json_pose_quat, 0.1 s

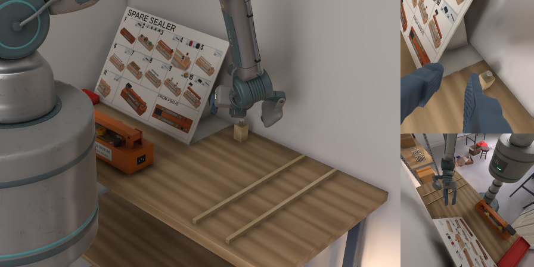R 668 96 138, 40 69 -60, 82 -57 -10, 33. Base. Camera -418 -1043 895, 58 67 -47, 77 -64 4
{"arm": {"position": [0.668, 0.096, 0.138], "rotation": [0.246, -0.802, -0.396, -0.374], "gripper": 0.033}, "base": [0.000, 0.000, 0.000]}

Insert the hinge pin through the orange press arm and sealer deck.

{"arm": {"position": [0.692, 0.098, 0.125], "rotation": [0.238, -0.797, -0.358, -0.423], "gripper": 0.032}}
